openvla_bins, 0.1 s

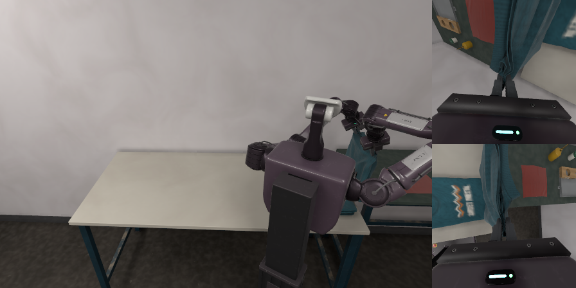R 757 43 1351, 36 60 71, 93 -28 -24, 7. L 773 -70 1550, 51 52 69, -85 43 30, 6. Base. Camera 1123, -3 -87 -50

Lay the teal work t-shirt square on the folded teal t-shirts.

128 128 128 128 128 128 9 128 128 128 128 128 128 12 128 128 128
